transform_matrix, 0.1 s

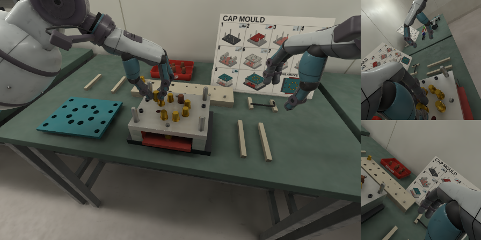R 605 -218 193, 12 2 -99, 98 15 12, 70, tips 22 13 153, 33 103 155, 9 103 154. L 625 96 157, 3 -12 -99, -27 96 -12, 8, tips 22 -43 153, 34 -71 155, 8 -72 154. Base. Camera 259 5 413, 71 4 -70, 6 -100 0
right matrix: -0.153 0.982 0.116 0.605 0.988 0.151 0.019 -0.218 0.001 0.117 -0.993 0.193; gripper: 0.070; thumb: 0.022 0.013 0.153; index: 0.033 0.103 0.155; middle: 0.009 0.103 0.154
left matrix: -0.963 -0.268 0.031 0.625 -0.270 0.955 -0.120 0.096 0.002 -0.124 -0.992 0.157; gripper: 0.008; thumb: 0.022 -0.043 0.153; index: 0.034 -0.071 0.155; middle: 0.008 -0.072 0.154
base: 0.000 0.000 0.000

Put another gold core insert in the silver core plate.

right matrix: -0.152 0.981 0.116 0.605 0.988 0.151 0.019 -0.218 0.001 0.117 -0.993 0.193; index: 0.033 0.104 0.155; middle: 0.009 0.104 0.154
left matrix: -0.963 -0.268 0.030 0.625 -0.270 0.956 -0.120 0.096 0.004 -0.123 -0.992 0.150; gripper: 0.000; thumb: 0.023 -0.055 0.149; index: 0.033 -0.065 0.152; middle: 0.008 -0.066 0.151
